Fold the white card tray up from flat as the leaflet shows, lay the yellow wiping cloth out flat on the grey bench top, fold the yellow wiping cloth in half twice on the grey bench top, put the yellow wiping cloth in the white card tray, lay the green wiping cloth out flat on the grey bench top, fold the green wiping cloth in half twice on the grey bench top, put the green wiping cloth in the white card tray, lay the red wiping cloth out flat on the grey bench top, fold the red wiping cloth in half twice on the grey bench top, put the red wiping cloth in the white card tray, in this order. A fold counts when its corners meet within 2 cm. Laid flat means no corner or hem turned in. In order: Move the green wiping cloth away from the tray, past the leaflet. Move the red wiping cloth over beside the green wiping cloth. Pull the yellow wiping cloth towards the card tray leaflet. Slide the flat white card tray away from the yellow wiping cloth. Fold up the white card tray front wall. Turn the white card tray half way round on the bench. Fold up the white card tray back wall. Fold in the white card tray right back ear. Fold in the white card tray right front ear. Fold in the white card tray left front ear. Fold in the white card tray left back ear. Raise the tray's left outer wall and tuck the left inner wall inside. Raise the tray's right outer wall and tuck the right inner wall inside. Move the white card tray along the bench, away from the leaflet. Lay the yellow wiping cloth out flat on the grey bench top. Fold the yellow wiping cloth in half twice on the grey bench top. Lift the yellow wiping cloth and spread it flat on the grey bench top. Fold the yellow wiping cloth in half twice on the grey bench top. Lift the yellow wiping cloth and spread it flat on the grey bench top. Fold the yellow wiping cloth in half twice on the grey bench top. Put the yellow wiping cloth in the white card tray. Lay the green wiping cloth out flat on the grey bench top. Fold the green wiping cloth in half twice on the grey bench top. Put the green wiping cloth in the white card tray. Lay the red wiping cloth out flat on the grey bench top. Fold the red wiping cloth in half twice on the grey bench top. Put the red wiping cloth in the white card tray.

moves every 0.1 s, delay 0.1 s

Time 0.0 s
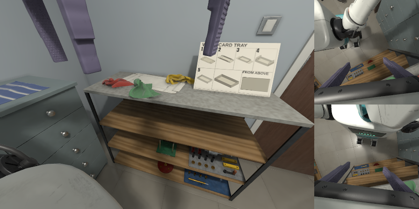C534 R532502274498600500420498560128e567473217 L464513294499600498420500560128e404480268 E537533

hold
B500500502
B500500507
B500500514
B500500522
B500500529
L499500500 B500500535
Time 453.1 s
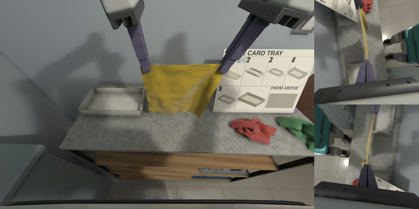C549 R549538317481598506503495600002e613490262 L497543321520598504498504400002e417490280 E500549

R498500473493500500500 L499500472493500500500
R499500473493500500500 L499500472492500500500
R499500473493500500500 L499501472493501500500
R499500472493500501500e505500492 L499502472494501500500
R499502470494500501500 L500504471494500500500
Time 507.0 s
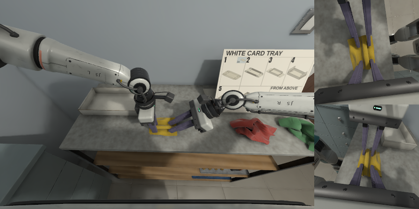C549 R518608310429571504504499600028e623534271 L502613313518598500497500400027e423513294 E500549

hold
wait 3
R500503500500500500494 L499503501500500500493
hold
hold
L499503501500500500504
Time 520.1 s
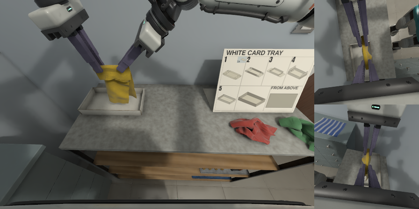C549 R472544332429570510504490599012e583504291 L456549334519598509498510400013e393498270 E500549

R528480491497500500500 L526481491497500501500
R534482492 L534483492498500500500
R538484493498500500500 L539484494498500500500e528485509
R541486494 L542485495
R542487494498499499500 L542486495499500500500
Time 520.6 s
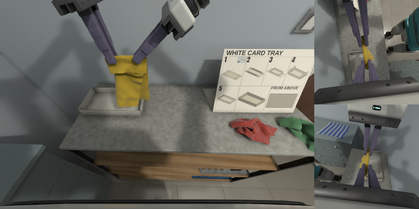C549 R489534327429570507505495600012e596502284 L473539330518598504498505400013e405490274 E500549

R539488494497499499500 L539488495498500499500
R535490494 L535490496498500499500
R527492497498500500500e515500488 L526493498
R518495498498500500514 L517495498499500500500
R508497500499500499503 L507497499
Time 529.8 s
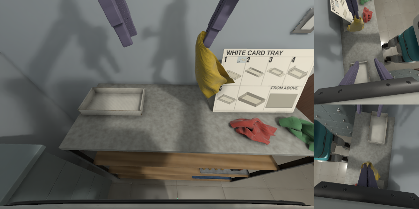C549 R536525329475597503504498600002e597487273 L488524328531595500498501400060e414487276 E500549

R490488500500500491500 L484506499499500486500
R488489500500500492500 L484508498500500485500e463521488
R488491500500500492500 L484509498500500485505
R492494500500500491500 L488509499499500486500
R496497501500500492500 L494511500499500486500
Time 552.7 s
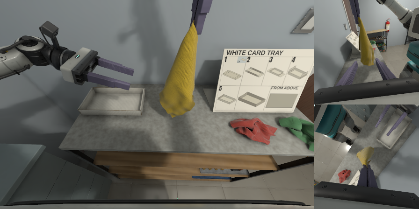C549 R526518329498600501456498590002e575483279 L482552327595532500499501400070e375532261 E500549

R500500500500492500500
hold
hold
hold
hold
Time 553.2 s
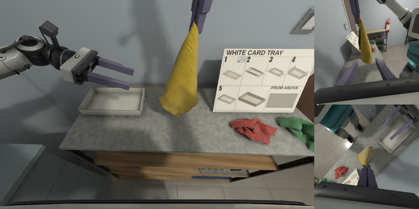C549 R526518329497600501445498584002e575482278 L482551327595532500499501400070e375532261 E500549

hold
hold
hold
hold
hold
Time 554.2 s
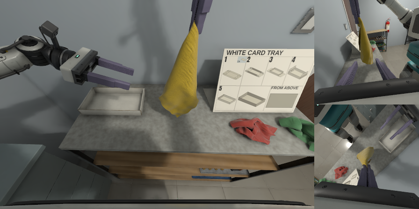C549 R526518329497600501445498584002e575482278 L482551327595532500499501400070e375532261 E500549

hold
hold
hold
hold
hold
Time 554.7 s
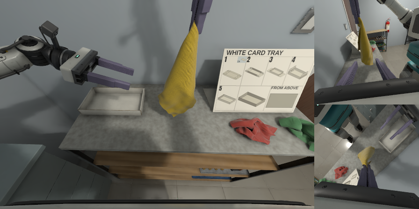C549 R526518329497600501445498584002e575482278 L482551327595532500499501400070e375532261 E500549

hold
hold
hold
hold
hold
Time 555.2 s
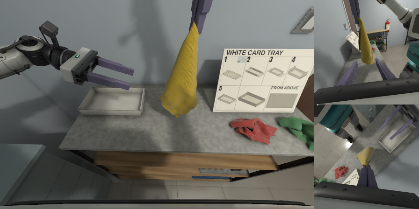C549 R526518329497600501445498584002e575482278 L482551327595532500499501400070e375532261 E500549

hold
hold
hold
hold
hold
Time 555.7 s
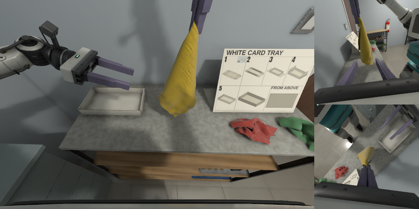C549 R526518329497600501445498584002e575482278 L482551327595532500499501400070e375532261 E500549

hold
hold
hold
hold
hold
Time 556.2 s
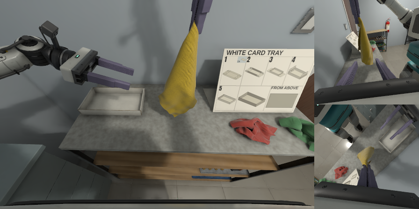C549 R526518329497600501445498584002e575482278 L482551327595532500499501400070e375532261 E500549

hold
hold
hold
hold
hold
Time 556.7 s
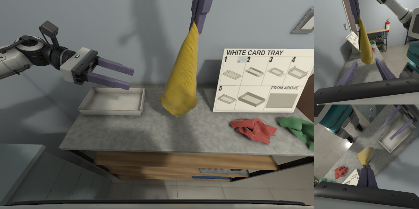C549 R526518329497600501445498584002e575482278 L482551327595532500499501400070e375532261 E500549

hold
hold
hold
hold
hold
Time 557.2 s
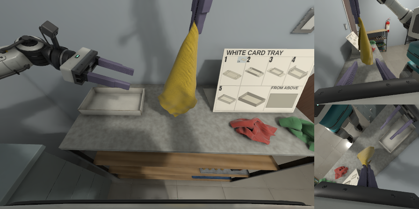C549 R526518329497600501445498584002e575482278 L482551327595532500499501400070e375532261 E500549

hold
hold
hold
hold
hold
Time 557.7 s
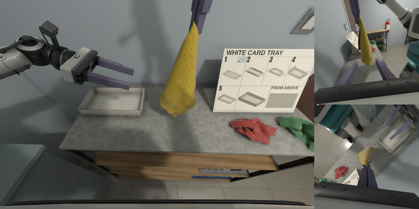C549 R526518329497600501445498584002e575482278 L482551327595532500499501400070e375532261 E500549

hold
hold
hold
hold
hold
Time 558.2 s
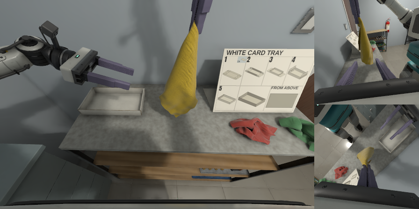C549 R526518329497600501445498584002e575482278 L482551327595532500499501400070e375532261 E500549

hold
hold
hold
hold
L513499513500503500495
L525499526499505499490
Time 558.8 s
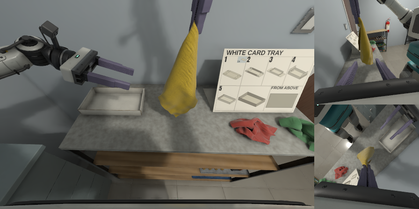C549 R526518329497600501445498584002e575482278 L482551327595532500499501400070e375532261 E500549

L532500530499506499500
L530501528500506499485
L528500524501506499500
L527500520500505499495e535499528
L526500516500505499500
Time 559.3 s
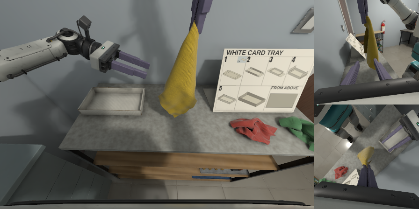C549 R526518329498600501445498584002e575482278 L497551341595530488487501401055e393533281 E500549

L525500512500505499495
L524501507500505499500
R500500500 L523501504500505499500
L523502500
L522504497500500500495
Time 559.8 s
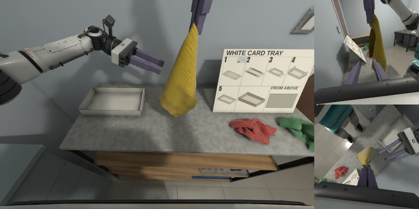C549 R526518329498600501445498584002e575482278 L511552346593528478477501403045e410534292 E500549

L520506493
L520508491
L520509492
L519508493
L517507493
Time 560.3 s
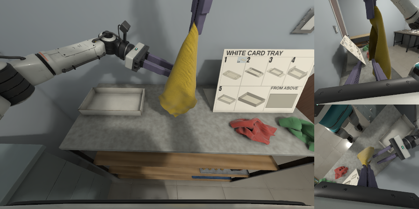C549 R526518329497600501445498584002e575482279 L523555343593528478477501403040e414536294 E500549

L516506494e505499502
Re499500500 L515505495
L513503495
L508502496
hold
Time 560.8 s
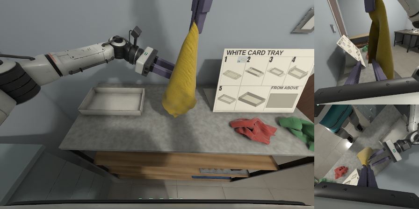C549 R526518329497600501445498584002e575482278 L531558340593528478477501403040e417536295 E500549

hold
hold
hold
hold
hold
L488495505
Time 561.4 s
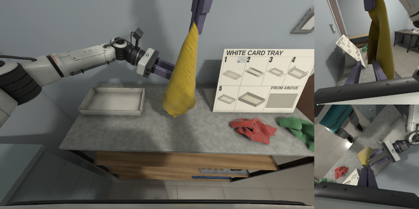C549 R526518329497600501445498584002e575482278 L532558339593528478477501403040e417536295 E500549

L479492509
L483493508e496507499
Le501516500
Le503520500
Le504519500
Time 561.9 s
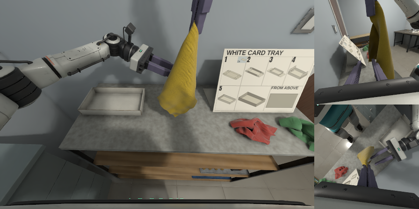C549 R526518329497600501445498584002e575482278 L526556342593528478477501403040e415539294 E500549

Le504520499
Le506519499
L499500500500500500505e507519499
R500500500500504500500 L491497502e503514498
R500500500500509500500 L481494504
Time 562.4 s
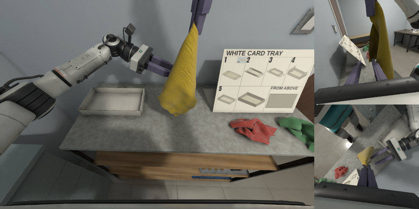C549 R526518329497600501446498584002e575482278 L525556342593529478477501403040e418550293 E500549

R500500500500514500500 L475493505
R500500500500518500500 L475494504
R501500500500523500500 L477496503500495501500
R500500500500527500500 L477497502500487503500
R499500499500528500500 L476498499500483504500
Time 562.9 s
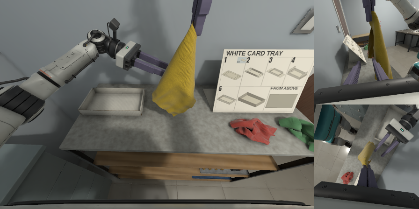C549 R526519329498600502477498597002e575481278 L512553345594530484483501402045e411550291 E500549

R499499499500528500500 L475498496500483504500
R500500500500529500500e496495494 L476499494500483504500
R500500501500529500500 L476500493499483503500
R500499500500529500500 L478499492499483503500
R500499500500529500500 L481499491500483504500
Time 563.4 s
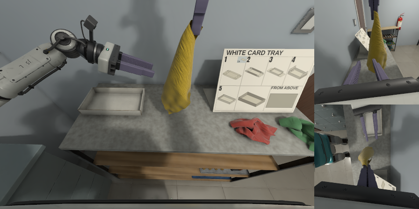C549 R527518329499600502531498595002e573479276 L498552343592536515516500401045e389548276 E500549

R500500500500529500500 L486501491500483504500
R500500500501529500500 L490502492499483504500
R500500501501529500500 L494501493499485503500
R500500500500529500500 L497500493499487501500
R500501500500529500500e495495495 L499501493498487501500
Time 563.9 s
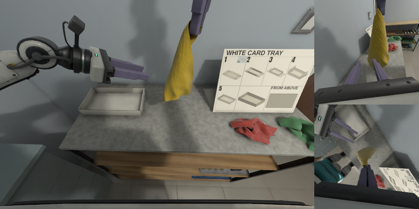C549 R527518329501600503576498565002e572477274 L491553339581542542545502411045e377540264 E500549

R500501501500529500500 L500501492498487501500
R500500500500529500500 L501501491499487501500
R501500500500529500500 L501501491499487501500e502494503
R501499500500529500500 L502500491498487501500
R500499500500529500500 L502500491498487501500
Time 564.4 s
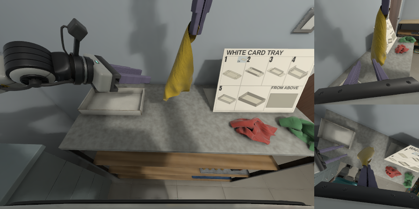C549 R527518329502600502599498516002e570475272 L490553334567545559565501424045e376536263 E500549

R500500500500529500500 L502500492499487501500
R499500500500529500500e495494494 L503500492499487501500
R500500500500529500500 L504500491499487501500
R500500500500529500500 L504500491499487501500
R500500501500529500500e500500501 L505501493499487501500
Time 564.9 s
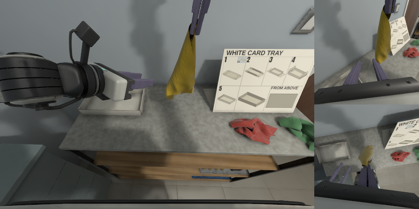C549 R527518328503600500594498467002e568472269 L491553330552547571580501440045e383535272 E500549

R500500501500528500500 L505501494499487501500
R501501500500519500500 L503500496499491501500
hold
hold
hold
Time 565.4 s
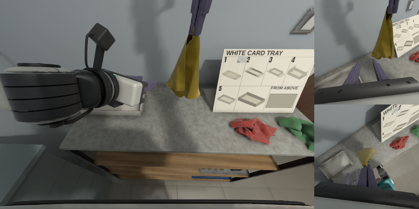C549 R527518328502600500575498433002e568472269 L492554327538548579590501456045e395533283 E500549

R500500500500500500500
R500499500500501500500
R500499500500510500500 L501501498499496500500
R500500500500522500500e502502502 L502501496499490500500
R500500500500528500500 L504500495500488501500
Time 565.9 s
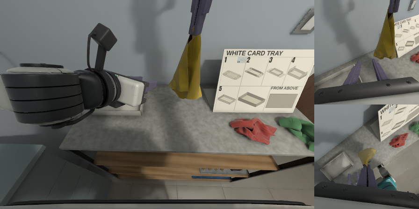C549 R527518328503600499567498426002e568472269 L492554326535549580591501459045e397533284 E500549

R501501500500528500500 L505500495500489501500
R499500500500525500500e501502502 L504500495499490500500e532485515
R496500500500522500500 L504500495499490500500e531478511
R494501502500519500500 L506500496499490500500e532476509
R491502503500518500500 L507501496499490500500e532476507
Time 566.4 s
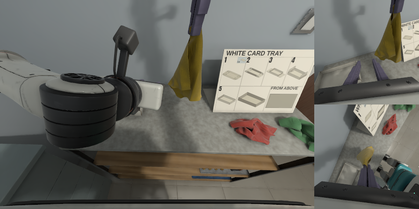C549 R526519328502600498526498403002e568473269 L494554323518550585598501479045e414526293 E500549

R488502504500518500500 L506501496499490500500e533477504
R485502504500517500500e486507506 L507501496499490500500e533478502
R484503505500515500500 L507501496499490500500e532479500
R483503506500514500500e486509508 L507501496499490500500e531480498
R483504505500512500500 L508501497500490500500e529481496
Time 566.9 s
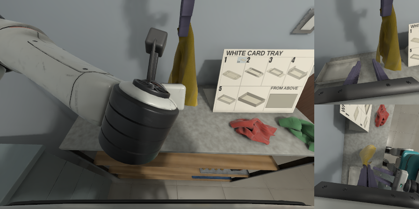C549 R518520330501600497495498400002e561474272 L497555321501551586600501498045e431514295 E500549

R484505504500510500500 L508501498500490500500e529482495
R485503504501508500500 L509501498499490500500e528483494
R488501504501507501500 L509501498499490500500e527483493
R491502504500506501500 L509502498499491500500e526484491
R494501503500504500500 L509501499499491500500e525485490
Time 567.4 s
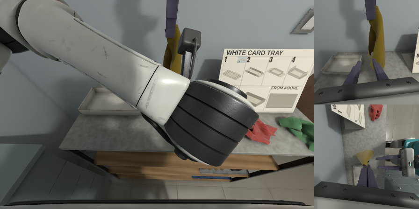C549 R511521332501600498479498402002e553478275 L500555319486552584599501516045e447504293 E500549

R497501501500502500500 L507500499499494500500
R499500500500501500500
L500500500500500500500
hold
hold
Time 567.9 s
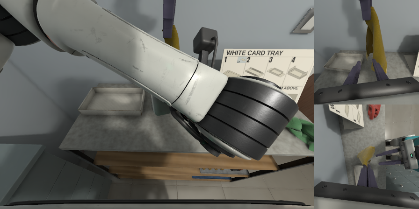C549 R509521333501600497475498403002e551479275 L503555318478552582597501525045e454500290 E500549

hold
hold
hold
hold
hold
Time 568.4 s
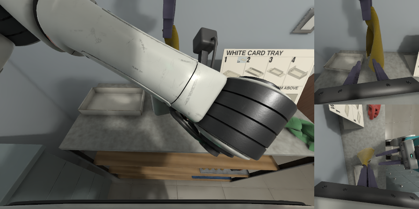C549 R509521333501600497475498403002e551479275 L503555319479552582597501524045e454500290 E500549

hold
hold
hold
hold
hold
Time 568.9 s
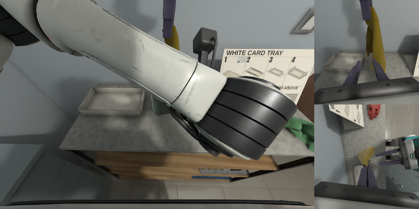C549 R509521333501600497475498403002e551479275 L503555319479552582597501524045e454500290 E500549

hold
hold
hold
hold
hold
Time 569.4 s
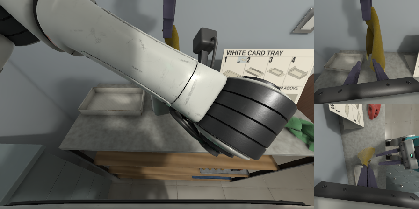C549 R509521333501600497475498403002e551479275 L503555319479552582597501524045e454500290 E500549

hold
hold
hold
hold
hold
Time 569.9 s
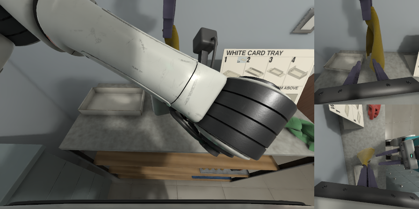C549 R509521333501600497475498403002e551479275 L503555319479552582597501524045e454500290 E500549

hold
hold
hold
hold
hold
